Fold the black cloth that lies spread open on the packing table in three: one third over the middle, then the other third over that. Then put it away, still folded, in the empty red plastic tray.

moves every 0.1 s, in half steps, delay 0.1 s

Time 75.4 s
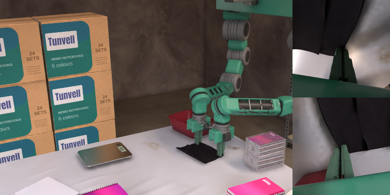C518 R556698659498600503416500446005e611641735 L577698626499600500584501554003e672636639

hold
hold
R503506503502500499500
hold
hold
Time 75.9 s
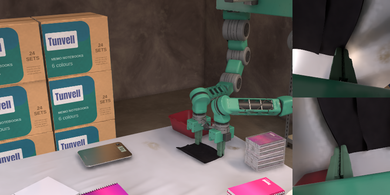C518 R557698659498600503416500446002e611641735 L577698626499600500584501554003e672636640

R501486504506500491500 L504488501507500489500
R501466504510500484500 L504468499510500482500
R494450499512500482500 L495452495512500482500
R493450496513500480500 L493452496513500480500
R492456492516500477500 L491458494514500477500
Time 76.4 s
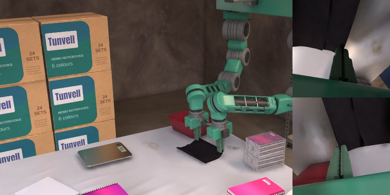C518 R556691659508599509416512446002e608638731 L578692626509599507584488553003e666634639

R484464490516500475500 L484464490516500475500
R473472483514500477500 L475474484516500477500
R468484480510500482500 L470486480512500482500
R466498478507500489500e455462454 L470500480507500489500
R466512478e465472465 L468510480
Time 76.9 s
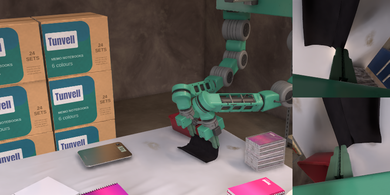C518 R551684656527594521421534449002e595626717 L572685623528594519580467550003e648626634

R468524480e473490473 L470520480e479500493
R469530482 L472528481
R472532481 L472532481
R470532480 L470532480
R472534481 L471532483
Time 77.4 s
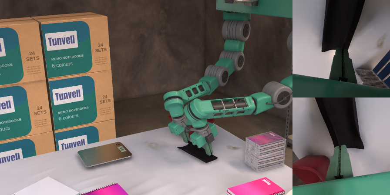C518 R541692650527594522421535449002e585623707 L563692617529594519579466550003e636626630

R473532483497500503510 L475532484497500503509
R477522484493500513500 L478520487493500513500
R480508487486500523522 L482508488487500522521
R488502491483500527500 L486500490483500527500
R488498491484500525524 L486500490483500527516
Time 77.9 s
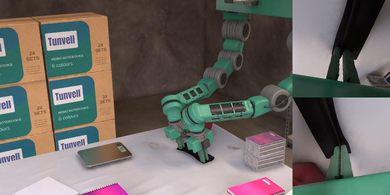C518 R536696646515598514417520447002e587627709 L558696613517598511583480552018e638631631

R480494487481500526500 L482494490483500527500
R478490487481500526526 L478490487481500526500
R482492490486500523500 L480490487484500523500
R480492487490500518517 L480494489490500518504
R476494482493500511500 L475492484493500511500
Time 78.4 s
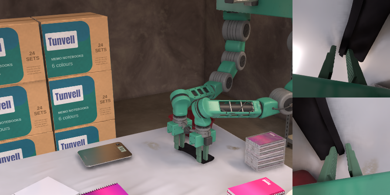C518 R532694643495600502416497446026e594633715 L554695611497600498584503554027e647634634

R472494481 L474494481
R471494483503500495500 L474494481503500495500
R478490487507498487500 L478492487507502489503
R500476500504486491500 L499476498506514491500
R523466516501474496504 L522464511503526497500
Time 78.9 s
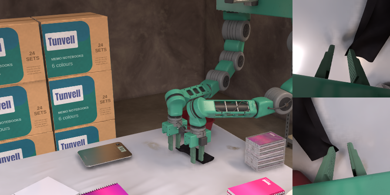C518 R525691639498600502418499443030e589629710 L547691607499600500587501550033e640632632

R541474528499468496500 L540472524500532498500
R541482528499466496506 L540484524500532498503
R531478524499466498500 L530478520500534500500
R530476521499462498500 L527474517500540500500
R522484513499436498500 L522484513500564498500
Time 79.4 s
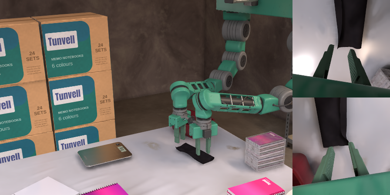C518 R535684646500600500439500420036e595632718 L557684612499600500598501521036e649631634

R509494506500406500500 L509494506500592498500
R498498500500392500500 L498498500500608500500
R498500500500390500500 L499500498500610500500
R500502500500388500500e500494502 L502502500500612500500e502480500
R502502500500396500500 L502500500500604500500
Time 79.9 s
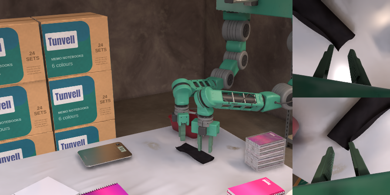C518 R536684647500600500527500404036e596630719 L558684613500600501576500435036e649628635

R500498498500434500500e500484500 L500500500500566500500e500492500
R500502500500474500500 L500500500500526500500
hold
L500500500
R500498500500508500500 L500500500500492500500
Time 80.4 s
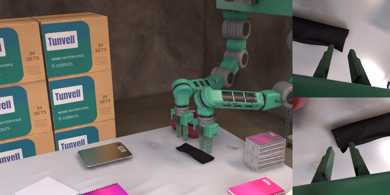C518 R536684647500600500554500416036e596628719 L558684613500600500553500415036e650627635

R498498500500544500500 L498500500500454500500
R498498500500584500500 L500500500500412500500
R500500500500604500500 L500500500500390500500
R502500500500608500500 L500500500500386500500
R502502500500608500500 L500500500500386500500
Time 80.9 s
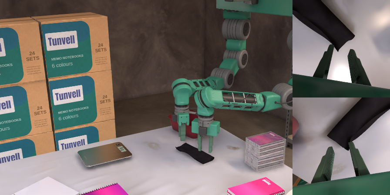C518 R536684647500600500487500401036e596630719 L558684613500600501596500473036e649630635

R499500498500602500497 L498500500500394500500e498508500
R492502492500578500500 L493502496500420500500
R485504486500552500496 L487504493500446500496
R479502483500536500500 L482502490500462500500
R477502482500532500500 L482504490500468500494
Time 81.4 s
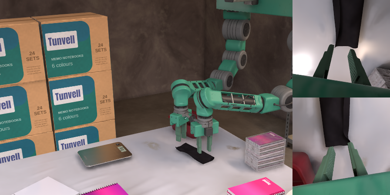C518 R533684644500600500431500428032e594631716 L555684612500600500592500538035e647632634

R479504483500532500500 L483504492500468500500
R483506484500532500500 L485506492500468500500
R490506489500520500500 L489504495500480500500
R497502495500506500497
R500500500
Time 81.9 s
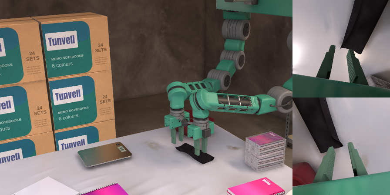C518 R530685641500600500418500443032e591630713 L552685610500600500583500556030e644632633

R501500502500500500500
hold
hold
hold
R500522502 L500522500
R501542504 L500544500
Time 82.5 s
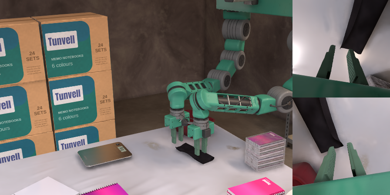C518 R530685641500600500417500444029e591630713 L552686610500600500583500556030e644632633

R501546504 L502548500
R500534500500500500496 L502534500500500500495
R500522500 L500522500
R500514500498500500487 L498514500500500502486
R500508500 L500508500
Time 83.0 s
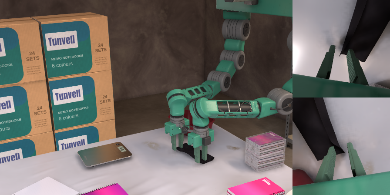C518 R530694642500600501417501444029e591632713 L552695610500600500583500556030e644634633

R500506500500500500482 L502506500500500500480
R500504498 L500504500
R500502500500500500488 L498504500500500500486
R500502500
R500502500 L500502500
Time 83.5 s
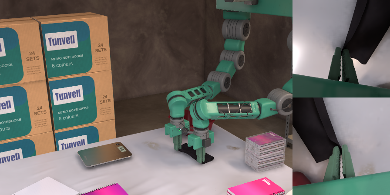C518 R530696642500600500418500443004e591632714 L552696610500600500583500556003e644635633

hold
hold
hold
hold
R501492502 L504490501
R504480507500500502500 L505480503
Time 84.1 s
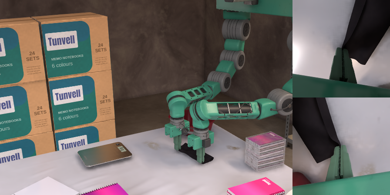C518 R530696642500600500417500444002e591632714 L553696610500600500583500556002e645635633

R511468513497500505500 L510466509497500505500
R518462519494500509500 L517460514494500509500
R527458525496500507500 L528456519494500507500
R532460528499500504500 L534460522497500503500
R533466526500500498500 L535466525500500498500
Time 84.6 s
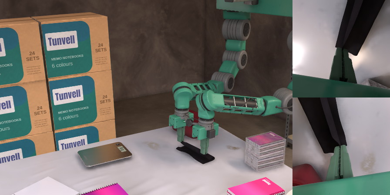C518 R535687646495600497418494444002e597635720 L557687613494600497583506556002e651635635

R535478525504500493500 L535478525504500493500
R524494518512500484500e505500505 L524492518510500484500e488480497
R509504506518500477500 L509506506516500475500
R490518491521500472500 L492518492519500472500
R481526485519500472500 L482528488519500474500
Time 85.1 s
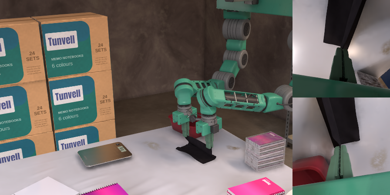C518 R541684651507600505418508444002e598635721 L563684618507600505583491556002e652632636

R482538488517500471500 L482538488519500474500
R482542490516500475500e440444443 L482542490518500476500e455490483
R482538490513500480500e445446448 L482538488515500481500e434484474
R484530488510500484500 L484532488512500484500e442478478
R491522494506500491500e475480476 L489520493507500489500e462486485
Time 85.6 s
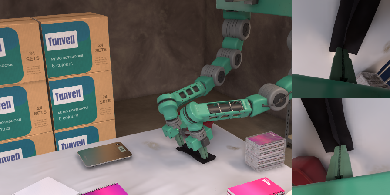C518 R535694647530593521423536447002e579620703 L558694614529593521578464552002e630626628

R497512497e488486489 L497512497e487496495
Re497492497 L502506500e498498500
Le502500500
R498502500
hold
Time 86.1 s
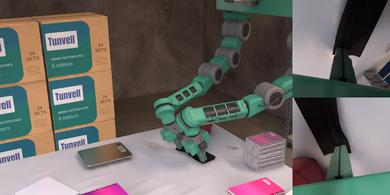C518 R535696646531593521424538448002e578618701 L558696614531593522577462552002e628625627

hold
R493502494491500512510 L491500494491500512510
R484502490484500525521 L484502488481500526521
R486500490480500530500 L486502490480500530500
R484498488481500528523 L486500490481500528523
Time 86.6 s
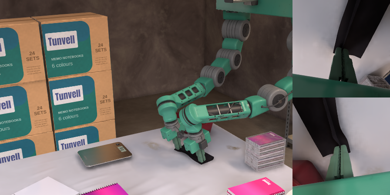C518 R532696645517598513419522445008e584625707 L555696612517598512581479555010e635630630

R479494485479500528500 L478494487481500528500
R477492486481500528512 L477492486481500528510
R482494488484500523500 L480494487484500523500
R482494488488500518500 L482494488488500518500
R479494485 L479492485
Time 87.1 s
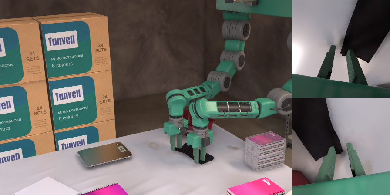C518 R528695642497600498418497444028e591632714 L551695609497600498583503556028e644634633

R480490487500498500504 L480488487500502500504
R501476502503486497500 L502476500503512497500
R528462519503474497500 L526462519503526497500
R548468532503468497500 L548470532501534494500
R549480534505466495504 L550480532501534494504
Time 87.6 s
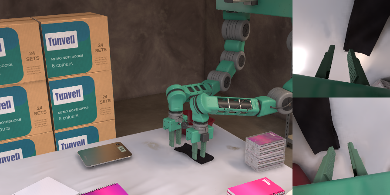C518 R529689643497600497425496434032e592632715 L551689610496600499589504545032e645633633

R542478531505466497500 L543478529501532494500
R537474527503462497500 L537474525501538496500
R526482521503436497500 L526482519501566496500
R510494509502408499500 L512494509500592498500
R500500500502392500500 L498498500500606498500
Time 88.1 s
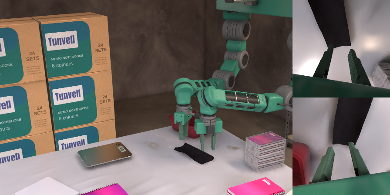C518 R538684650500600500462500408036e598633721 L561684616500600500600500501036e653632636

R499500498500390500500 L499500498500610498500
R500500500500388500500e500496500 L500500500500612500500e500480500
R500500502500396500500 L502502500500604500500
R500500500500432500500 L500500500500568500500
hold
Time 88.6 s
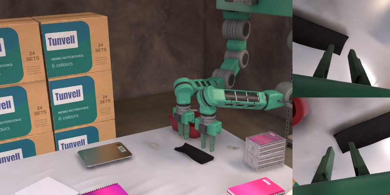C518 R538684649500600500555500416036e598631722 L561684616500600500558500418036e653628636

R500500500500496500500
Re500490500 Le500502500
L500500500500500500500
hold
R498508500498500500500 L498506500502500500500
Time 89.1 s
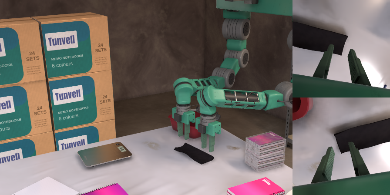C518 R538684649500600500557500418036e598630722 L561684616500600500556500417036e653628636

R493536496491500494500 L492536498511498507500
R487564495484498488500 L488564497518498512500
R489564495486498490500 L493564496514498510500
R495542497493500496497 L496542499505500505497
R500522498 L498524500
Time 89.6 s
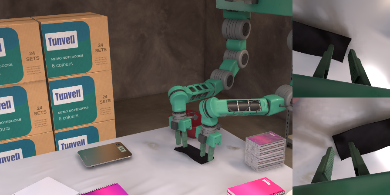C518 R536695648506599492557490418036e597633723 L559695616495599509557511418036e654631635

R500512500500500500489 L500514502500500500489
R502508499 L499508504
R503508495500500500481 L497508505500500500485
R508508492 L496506507
R508506492500500500490 L496506507500500500490
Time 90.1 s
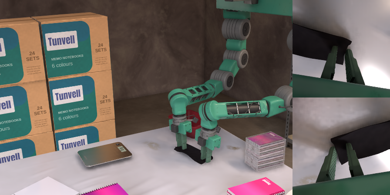C518 R536697648506599492557490418021e597633723 L558697616494599509556510418018e654632635

R506506493500500500491 L496506509
R506508493500500500492 L496508509500500500493
R508508494500500500495 L496508507500500500494
R509510498 L498510508500500500495
R506510501
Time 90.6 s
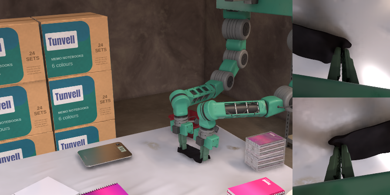C518 R538698645505599491557490418005e597633722 L556698618494599509556511418007e652632635

hold
hold
R505508503
L507512504
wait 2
R505488505502500500500 L507490504499500496500
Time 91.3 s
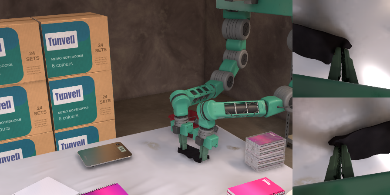C518 R538698645505599491557490418005e597633722 L556697618493599509556511418005e652632635

R505464505504500501500 L507468506
R503440507 L506444508499500498500
R499422512 L502424511
R499416529502500500500 L500414527498500500500
R503418548 L503416548499500498500
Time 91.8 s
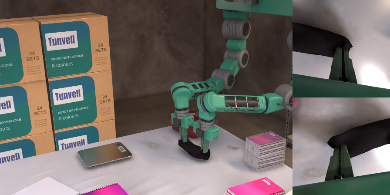C518 R538687647505600493557491418004e598631722 L557687620495600508556509418003e653630636

R506430569504500501500 L506430569499500498500
R506446586 L509446584497500497500
R508464596504500501500 L509466593497500495500
R509478603504500501500 L510476599
R508488605506500501500 L509488603499500498500
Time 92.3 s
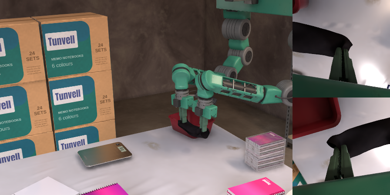C518 R540670664503600494557493418004e604629732 L559670638496600505557506418003e653626638

R508494605506500501500 L509494601497500497500
R508500605506500501500 L509500601497500497500
R506506606 L509504603497500497500
R506510606503500503500 L509510603
R509512603505500503500 L508510598499500498500
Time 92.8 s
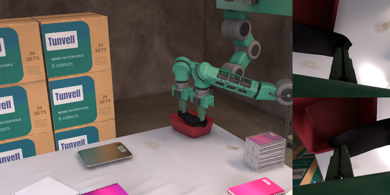C518 R542669694501600497557497418004e619629747 L561669667499600502557502418003e651627644

R508514586 L507512584499500498500
R505514565504500501500 L506512563
R501510537 L502508535
L501502513500502500500
hold
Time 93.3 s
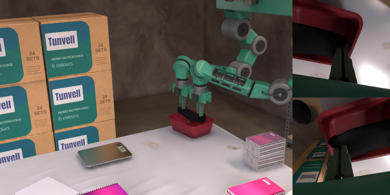C518 R543672711500600500557500418004e627629750 L562672684500600500557500418003e648627647

L500500498500500500500
hold
R502504500499500498500 L500506500502500500500
R504530493490500491500e502500499 L493532504511500507500e519508490
R505558487478502487500 L487560511521500515500
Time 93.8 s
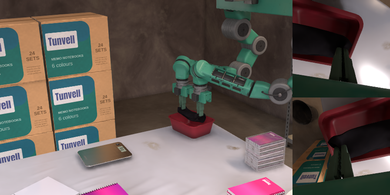C518 R543672711501600499557498418004e627629750 L562673684500600502556501417003e649628647

R510570484475502484500 L489568514526500519500
R510564486475500484500 L490564514526500519500
R507546487477500484500 L490546514523500516500
R507532489478500487508 L491532512521500515509
R503516495485500492500 L494516507514500511500
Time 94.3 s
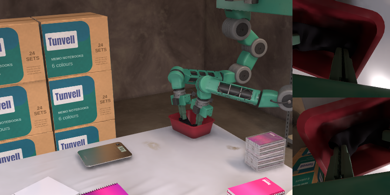C518 R545687708514597480555475420004e626633749 L560687687487597520555524420003e657635643

R502504499493500496519 L500506502507500506520
R500496500 L500496500503500503500
R500492500 L498492500
R500494500 L500492498
L500496500
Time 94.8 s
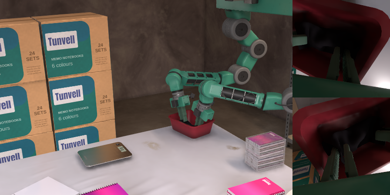C518 R546688707518595473554468422022e626633748 L559688688482595527553533422018e660636641

hold
hold
hold
hold
R497484505507500504503 L503486495495500497503
R491468512514500510509 L509468488488500491509
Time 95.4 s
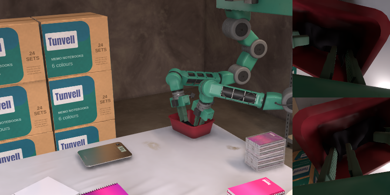C518 R546687707517595475554470421023e626633748 L560687687483595526554531421023e660636641

R488444516519500515500 L510444484479500485500
R487430520525500516517 L512430482474500481517
R485412519527500517500 L512412482474500481500
R486404517525500516518 L512402482476500482524
R488408516518500512500 L512408482482500488500
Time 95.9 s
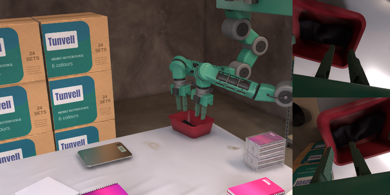C518 R542670712504600493556492418042e626629749 L562670683495600508556509418036e653630644

R490422518511500507511 L512420482488500491515
R490444516e485482494 L514444483
R490466514e485494492 L510462486
R494484509 L507484489
hold
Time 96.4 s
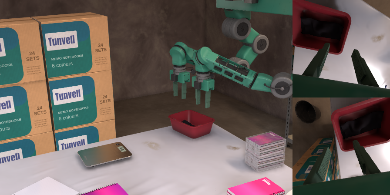C518 R540654716500600499557500418056e623623748 L565654679500600501556500417056e649619646

hold
R500500500
hold
hold
hold
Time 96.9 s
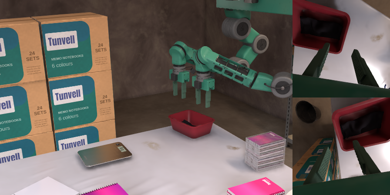C518 R540654716500600500557500418056e623623748 L565654679500600500556500417056e649619646

hold
hold
hold
hold
hold
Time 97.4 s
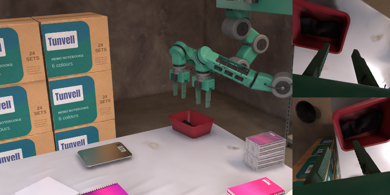C518 R540654716500600500557500418056e623623748 L565654679500600500556500417056e649619646

done
